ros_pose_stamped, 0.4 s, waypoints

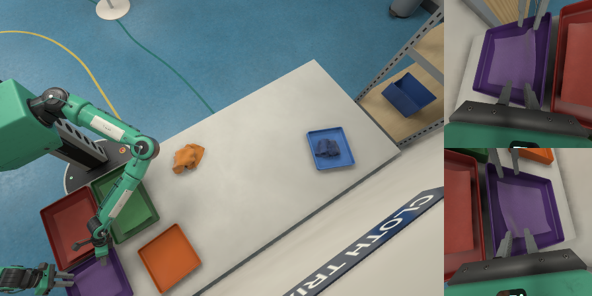R 670 -115 842, 46 47 -75, 85 0 52, 26. L 670 41 842, 47 -47 -75, -85 0 -53, 27. Base. Camera 880 557 2015, -31 17 -94, 52 85 -1
right_pose: {position: {x: 0.6703, y: -0.1150, z: 0.8416}, orientation: {x: 0.612, y: 0.708, z: 0.350, w: 0.022}}
right_gripper: {position: 0.0265}
left_pose: {position: {x: 0.6705, y: 0.0407, z: 0.8417}, orientation: {x: -0.614, y: 0.705, z: -0.353, w: 0.025}}
left_gripper: {position: 0.0267}
base: {forward: 0.0000, left: 0.0000, turn_left: 0.000}

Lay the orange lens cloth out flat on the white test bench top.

right_pose: {position: {x: 0.6671, y: -0.1202, z: 0.8749}, orientation: {x: 0.636, y: 0.707, z: 0.309, w: -0.015}}
right_gripper: {position: 0.0305}
left_pose: {position: {x: 0.6705, y: 0.0472, z: 0.8753}, orientation: {x: -0.635, y: 0.708, z: -0.309, w: -0.011}}
left_gripper: {position: 0.0297}
base: {forward: 0.0000, left: -0.0002, turn_left: 0.000}
